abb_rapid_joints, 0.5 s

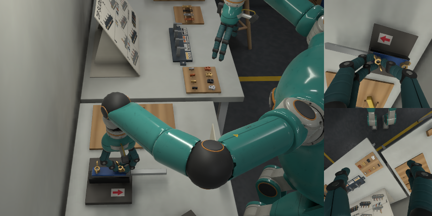R joints 126 50 -50 113 116 -111 10, 369 -53 242, 0 0 -100, 0 100 0, 126, tips 0 -75 146, 12 74 147, -12 74 147. L joints 138 100 -115 102 -75 78 67, 480 426 72, 0 0 -100, 74 67 0, 7, tips 0 14 145, 12 -14 146, -12 -6 146. Torso joints 364. Camera 78 996 971, 32 -65 -69, -88 -47 3
T_ROB_R: MoveAbsJ [126.1,49.9,-50.3,113.5,116.0,-110.8,9.8], vmax, fine, tool0;
T_ROB_R: g_MoveTo 126.1;
T_ROB_R: Set_thumb [0.0,-74.9,145.6];
T_ROB_R: Set_index [11.5,73.6,146.7];
T_ROB_R: Set_middle [-11.5,73.6,146.7];
T_ROB_L: MoveAbsJ [137.5,99.9,-115.4,102.2,-74.7,77.6,66.8], vmax, fine, tool0;
T_ROB_L: g_MoveTo 7.3;
T_ROB_L: Set_thumb [0.0,14.3,144.9];
T_ROB_L: Set_index [11.5,-13.9,145.8];
T_ROB_L: Set_middle [-11.5,-6.3,145.9];
Set_torso [363.7];

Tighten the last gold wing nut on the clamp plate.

T_ROB_R: MoveAbsJ [126.0,49.9,-50.4,113.6,116.0,-110.7,9.8], vmax, fine, tool0;
T_ROB_L: MoveAbsJ [133.4,99.9,-110.8,102.1,-75.0,78.3,11.2], vmax, fine, tool0;
T_ROB_L: g_MoveTo 0.0;
T_ROB_L: Set_thumb [0.0,0.3,139.0];
T_ROB_L: Set_index [11.5,-3.7,142.8];
T_ROB_L: Set_middle [-11.5,2.7,141.9];
